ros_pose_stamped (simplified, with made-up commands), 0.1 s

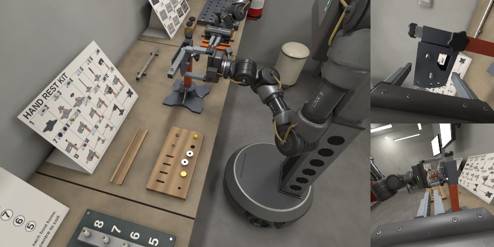R 469 -10 226, 1 100 0, 100 -1 1, 10. L 516 163 250, 100 6 1, 1 0 -100, 100. Base. Camera 295 856 771, 20 -61 -77, -95 -33 1
right_pose: {position: {x: 0.4688, y: -0.0100, z: 0.2256}, orientation: {x: -0.499, y: -0.499, z: -0.504, w: 0.498}}
right_gripper: {position: 0.0097}
left_pose: {position: {x: 0.5164, y: 0.1630, z: 0.2501}, orientation: {x: -0.514, y: 0.482, z: -0.486, w: 0.517}}
left_gripper: {position: 0.0996}
base: {forward: 0.0000, left: 0.0000, turn_left: 0.000}

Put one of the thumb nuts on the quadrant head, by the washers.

right_pose: {position: {x: 0.4684, y: -0.0095, z: 0.2258}, orientation: {x: -0.499, y: -0.499, z: -0.504, w: 0.497}}
right_gripper: {position: 0.0098}
left_pose: {position: {x: 0.4785, y: 0.1662, z: 0.2490}, orientation: {x: -0.503, y: 0.493, z: -0.497, w: 0.507}}
